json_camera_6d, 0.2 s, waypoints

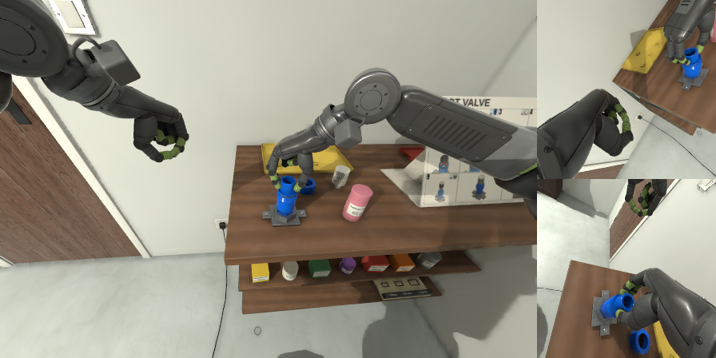R 43 11 405, -3 79 61, -92 -26 29, 27, tips 15 25 124, 24 65 125, 6 67 125, -10 43 56, -22 41 51. L -189 -40 352, -4 79 61, -38 55 -74, 0, tips 17 -40 106, 19 -51 107, 7 -44 67, -10 -42 59, -21 -41 54. Base. Head -8 22. Camera 1203, 4 -79 -61
{"right": {"position": [0.043, 0.011, 0.405], "rotation": [-0.388, 0.552, -0.738, -0.921, -0.262, 0.288], "gripper": 0.027, "thumb": [0.015, 0.025, 0.124], "index": [0.024, 0.065, 0.125], "middle": [0.006, 0.067, 0.125], "ring": [-0.010, 0.043, 0.056], "little": [-0.022, 0.041, 0.051]}, "left": {"position": [-0.189, -0.040, 0.352], "rotation": [0.923, 0.261, -0.281, -0.382, 0.552, -0.742], "gripper": 0.000, "thumb": [0.017, -0.040, 0.106], "index": [0.019, -0.051, 0.107], "middle": [0.007, -0.044, 0.067], "ring": [-0.010, -0.042, 0.059], "little": [-0.021, -0.041, 0.054]}, "base": [0.000, 0.000, 0.000], "head": [-0.132, 0.386]}

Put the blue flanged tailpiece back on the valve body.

{"right": {"position": [0.043, 0.012, 0.406], "rotation": [-0.387, 0.552, -0.739, -0.921, -0.262, 0.288], "gripper": 0.012, "thumb": [0.017, 0.041, 0.119], "index": [0.023, 0.057, 0.123], "middle": [0.006, 0.060, 0.122], "ring": [-0.011, 0.043, 0.056], "little": [-0.021, 0.041, 0.051]}, "left": {"position": [-0.189, -0.040, 0.352], "rotation": [0.923, 0.261, -0.282, -0.382, 0.552, -0.742], "gripper": 0.000, "thumb": [0.017, -0.043, 0.104], "index": [0.019, -0.048, 0.106], "middle": [0.007, -0.044, 0.067], "ring": [-0.010, -0.041, 0.060], "little": [-0.021, -0.040, 0.054]}, "base": [0.000, 0.000, 0.000], "head": [-0.132, 0.386]}
